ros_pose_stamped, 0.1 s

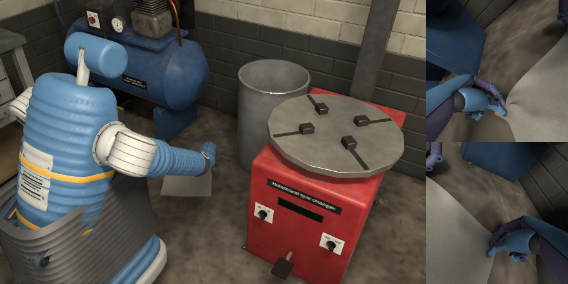R 923 31 16, -6 -4 -100, 83 55 -7, 2, tips 14 37 144, 23 54 140, 6 53 139, -9 31 68. L 800 241 16, -5 -4 -100, -86 -51 6, 1, tips 12 -36 144, 22 -49 138, 6 -54 138, -9 -32 65. Camera -512 -952 1584, 66 43 -62, 54 -84 -1
right_pose: {position: {x: 0.9233, y: 0.0311, z: 0.0159}, orientation: {x: -0.474, y: -0.880, z: 0.029, w: 0.017}}
right_gripper: {position: 0.0018}
right_thumb: {thumb_x: 0.0143, thumb_y: 0.0365, thumb_z: 0.1437}
right_index: {index_x: 0.0225, index_y: 0.0539, index_z: 0.1399}
right_middle: {middle_x: 0.0056, middle_y: 0.0527, middle_z: 0.1389}
right_ring: {ring_x: -0.0086, ring_y: 0.0312, ring_z: 0.0679}
left_pose: {position: {x: 0.7999, y: 0.2415, z: 0.0162}, orientation: {x: 0.869, y: -0.494, z: -0.014, w: 0.028}}
left_gripper: {position: 0.0006}
left_thumb: {thumb_x: 0.0119, thumb_y: -0.0360, thumb_z: 0.1440}
left_index: {index_x: 0.0223, index_y: -0.0494, index_z: 0.1378}
left_middle: {middle_x: 0.0061, middle_y: -0.0538, middle_z: 0.1383}
left_ring: {ring_x: -0.0088, ring_y: -0.0325, ring_z: 0.0646}

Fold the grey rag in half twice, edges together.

right_pose: {position: {x: 0.9210, y: 0.0316, z: 0.0079}, orientation: {x: -0.474, y: -0.880, z: 0.029, w: 0.017}}
right_gripper: {position: 0.0279}
right_thumb: {thumb_x: 0.0153, thumb_y: 0.0155, thumb_z: 0.1443}
right_index: {index_x: 0.0238, index_y: 0.0601, index_z: 0.1424}
right_middle: {middle_x: 0.0065, middle_y: 0.0599, middle_z: 0.1423}
right_ring: {ring_x: -0.0087, ring_y: 0.0310, ring_z: 0.0707}
left_pose: {position: {x: 0.7983, y: 0.2433, z: 0.0089}, orientation: {x: 0.869, y: -0.494, z: -0.015, w: 0.028}}
left_gripper: {position: 0.0000}
left_thumb: {thumb_x: 0.0154, thumb_y: -0.0465, thumb_z: 0.1429}
left_index: {index_x: 0.0223, index_y: -0.0469, index_z: 0.1394}
left_middle: {middle_x: 0.0060, middle_y: -0.0472, middle_z: 0.1388}
left_ring: {ring_x: -0.0088, ring_y: -0.0332, ring_z: 0.0617}
